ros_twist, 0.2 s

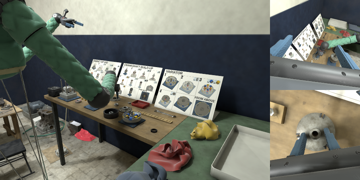R 813 -21 23, 29 18 -94, 54 -84 1, 46. L 744 324 600, 35 -89 -30, -94 -33 -13, 110. Base. Camera -143 -1101 534, 71 63 -30, 66 -75 -1

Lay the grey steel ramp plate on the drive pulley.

right_twist: {linear: {x: 0.001, y: 0.001, z: -0.002}, angular: {x: 0.00, y: 0.00, z: 0.00}}
right_gripper: {position: 0.018}
left_twist: {linear: {x: 0.000, y: 0.000, z: 0.000}, angular: {x: 0.00, y: 0.00, z: 0.00}}
left_gripper: {position: 0.110}
cmd_vel: {linear: {x: 0.000, y: 0.000}, angular: {z: 0.00}}
